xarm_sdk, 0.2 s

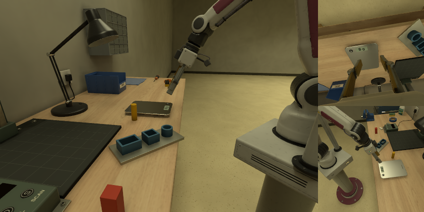R 451 256 131, 29 32 -90, -75 66 -1, 65. Camera -123 729 321, 77 -54 -35, -58 -82 0
arm.set_servo_cartesian([451.1, 255.8, 131.1, -179.6, 25.5, -131.3])
arm.set_gripper_position(386)

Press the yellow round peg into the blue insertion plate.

arm.set_servo_cartesian([465.2, 322.3, 129.1, -180.1, 24.9, -128.0])
